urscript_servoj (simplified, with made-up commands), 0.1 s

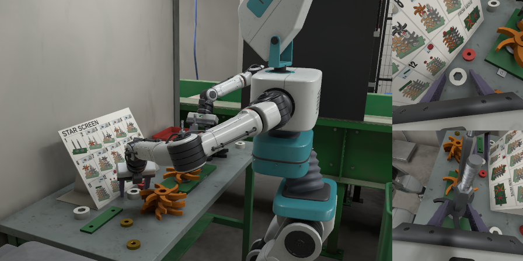R joints 94 53 -107 114 107 -46 -36, 416 -85 100, 3 58 -82, 100 -5 0, 55. L joints 67 59 -85 97 87 -43 -19, 541 214 22, 35 -45 -82, -79 -62 0, 74. Torso joints 332. Base. Camera -137 1348 630, 34 -90 -27, -93 -36 1
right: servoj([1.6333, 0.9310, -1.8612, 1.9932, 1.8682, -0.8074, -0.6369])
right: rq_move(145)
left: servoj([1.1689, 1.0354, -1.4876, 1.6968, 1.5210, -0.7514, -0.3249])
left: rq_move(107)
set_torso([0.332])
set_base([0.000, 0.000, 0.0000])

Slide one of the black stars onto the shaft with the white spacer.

right: servoj([1.6082, 0.9250, -1.8878, 1.9831, 1.8437, -0.7708, -0.6476])
right: rq_move(169)
left: servoj([1.1613, 1.0320, -1.4903, 1.6908, 1.5191, -0.7423, -0.3291])
set_torso([0.336])
set_base([0.000, 0.000, 0.0004])
